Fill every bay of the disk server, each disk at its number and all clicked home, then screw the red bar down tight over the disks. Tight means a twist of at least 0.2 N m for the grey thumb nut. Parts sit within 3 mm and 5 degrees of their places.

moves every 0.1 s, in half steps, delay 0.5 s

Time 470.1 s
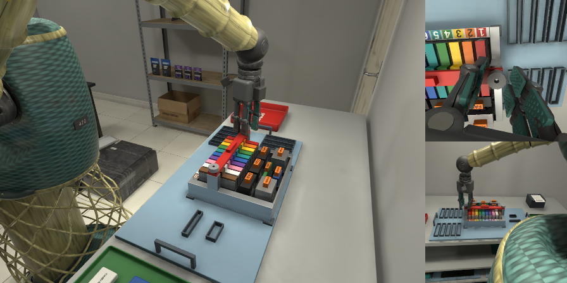C531 R524590425499600500571500571036e447483348

R500500500500442500500
R500500500500440500500
R498500500500440500500
R499500502500440500500
R500500502500440502500
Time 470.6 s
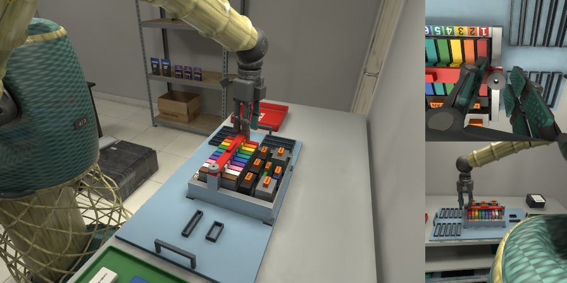C531 R524590425499600500561500579036e448483347

R500500500500440502500
R500500500500440500500
R500500502500440500500
R500500502500440500500
R500500502500440500500
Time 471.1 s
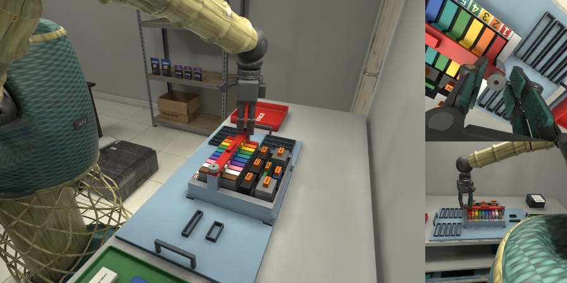C531 R524591425499600500508500600036e450489342

R500500500500440500500
R500500500500440500500
R500500500500440500500
R498500500500440500500
R498500500500440500500
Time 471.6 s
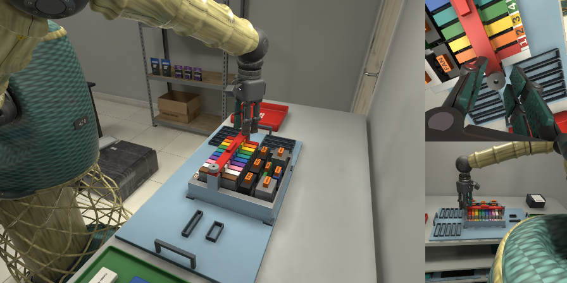C531 R524591426499600499452500587036e452494338

R500500500500440500500
R500500500500440502500
R500500500498440500500
R500498500500440500500
R499500502500440500500
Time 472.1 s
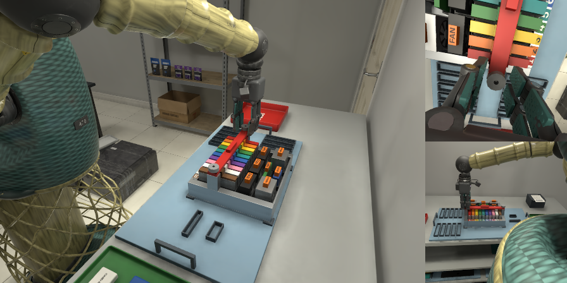C531 R524591425500600499412500547036e453499335

R500500500500440500500
R500500500500440500500
R500500500500440500500
R499500502500440500500
R499500502500442502500
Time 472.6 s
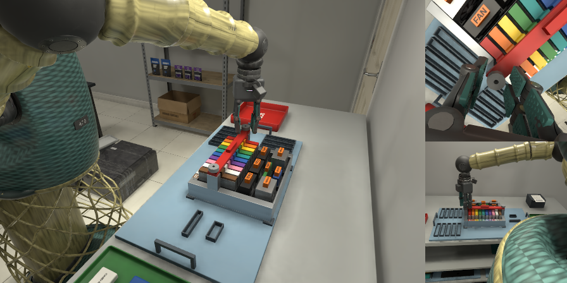C531 R524590425500600498401500485036e455504332

R500500500500462502500
hold
hold
hold
hold
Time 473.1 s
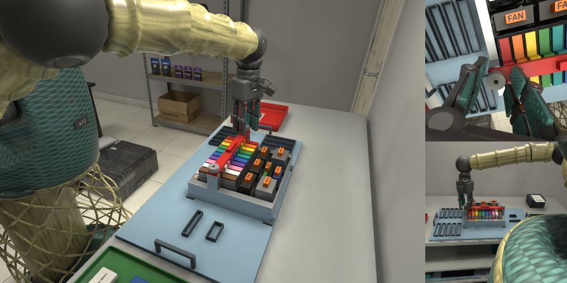C531 R524590426500600499422500438036e456507331

hold
hold
R499500502500500500464
hold
hold
R500500500
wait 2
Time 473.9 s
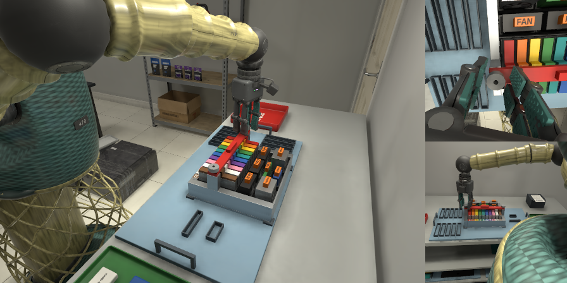C531 R524590425500600499429499429036e456508330

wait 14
R500500500500516498500
R500500500500546498500
R500500500498568499500
R500500500498578499500
R500500502500580500500
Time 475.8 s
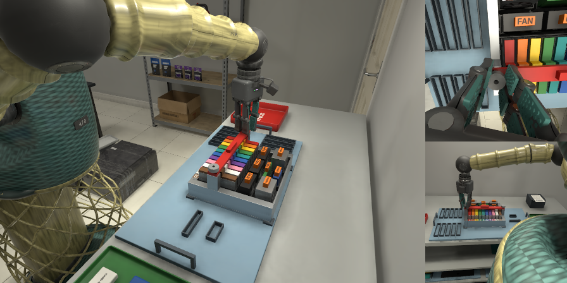C531 R524591426500600499429499429021e456508330

R500500502500578500500
R500500502500578500500
R500500502498578500500
R500500502498578500500
R500500502498568500500
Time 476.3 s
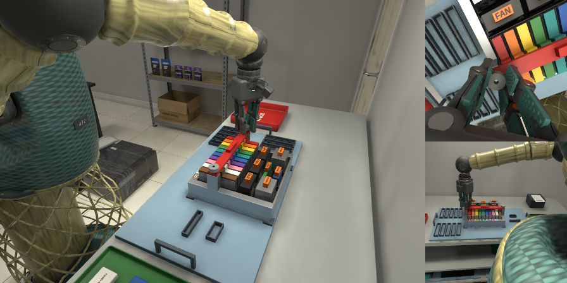C531 R524591426500600499403500475021e454500335

R500500500498548500500
R500500500498534500500
R500500500498528500500
R500500502498526500500
R500500502498526500500
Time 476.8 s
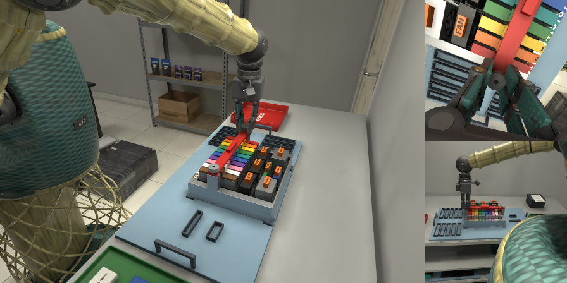C531 R524591426500600500409500541021e451491341

R499500502500526500500
R498500500500526500500
R498500500500526500500
R500500500500490500500
hold
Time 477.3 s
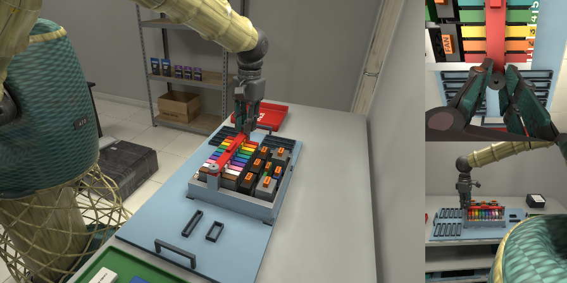C531 R524591426499600499428500569021e449486345

hold
R500500502500500500500
hold
R500500500500500500515
hold
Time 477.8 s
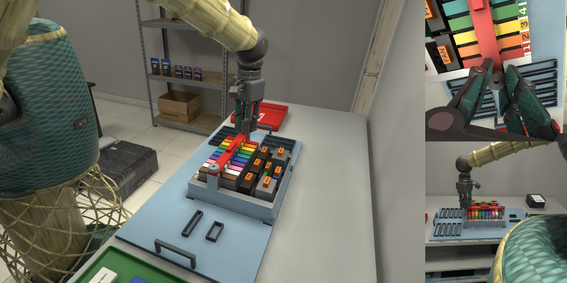C531 R524591426499600499438500578021e448483348

hold
hold
hold
hold
hold
hold
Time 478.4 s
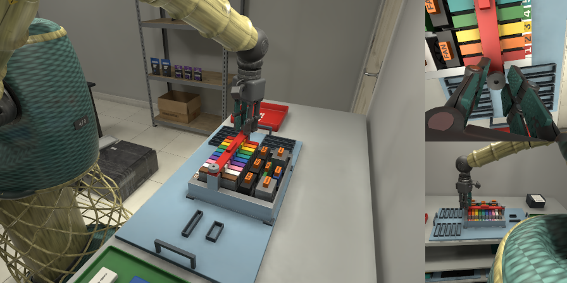C531 R524591426499600499436500577035e448484347

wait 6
R500500500500488500500
R500500500500464500500
R500500500500446500500
R498500500500440500500
R498500500500440500500
R498500500500440500500
R500498500500440500500
R500500500500440502500
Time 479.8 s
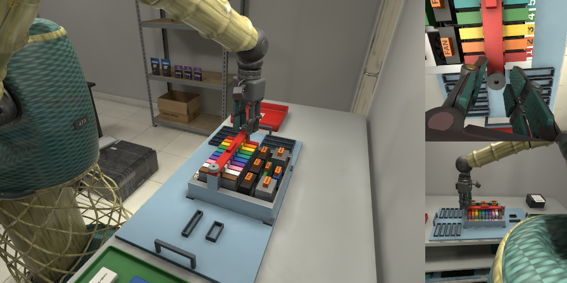C531 R524591426499600499423500563036e449486345

R500500502500440502500
R500500502500452500500
R500500500500476500500
hold
hold
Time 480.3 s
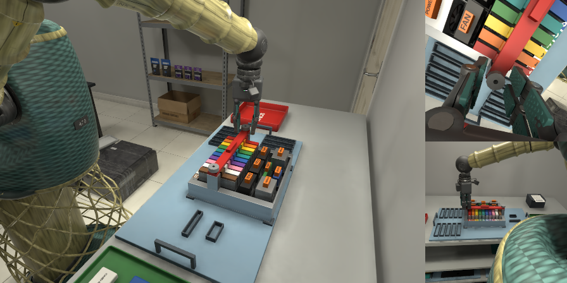C531 R524590425500600499401500516036e450490341

hold
hold
hold
hold
R499500502500500500464
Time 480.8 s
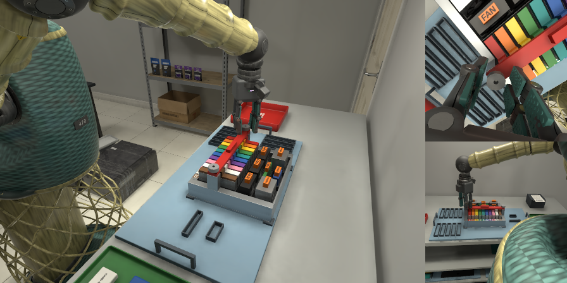C531 R524591425499600499402499482036e452494338

hold
R500500500
hold
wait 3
R500500500
hold
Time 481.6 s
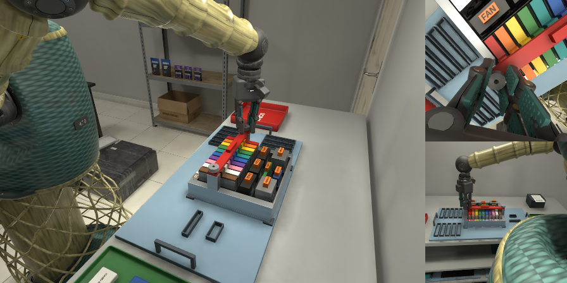C531 R524591426499600499402499483021e452494338

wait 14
R500500500500504500500
R500500500500512500500
R500500500500518500500
R500500502500522500500
R500500502498522500500
R500500502498522499500
R499500502500520498500
R498500500500520500500
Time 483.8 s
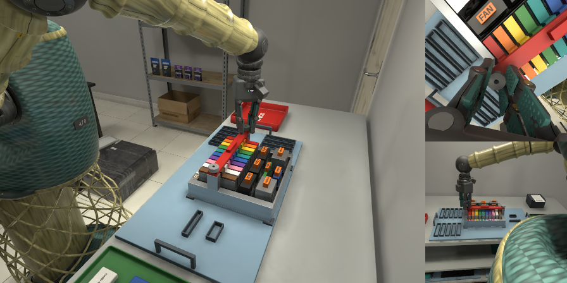C531 R524591426499600499401499488021e452493339

R500500500500522500500
R500500502500522500500
R500500502500522500500
R500500502500522500500
R498500500500520500500
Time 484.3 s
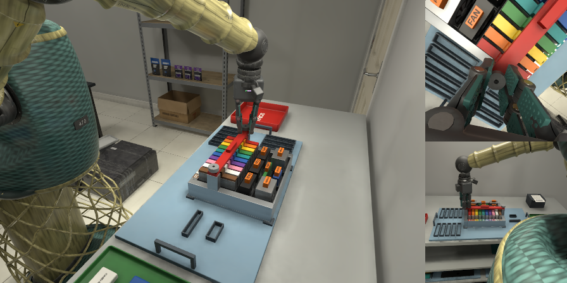C531 R524591426499600499400500509021e450490341

R498500500500522500500
R500500500500522500500
R500500502500522500500
R500500502498522500500
R500500500498522500500
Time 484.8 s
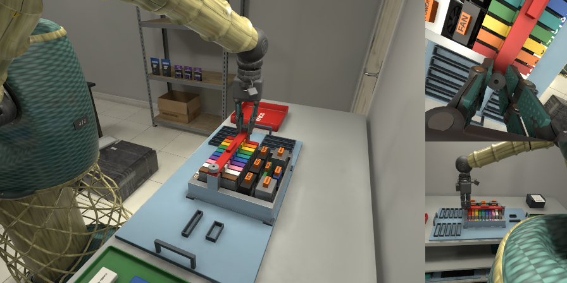C531 R524591426499600499404500529021e449487344

R500498500500522500500
R500498500500520500500
R500498500498520500500
R500498500498522500500
R500498500500522500500
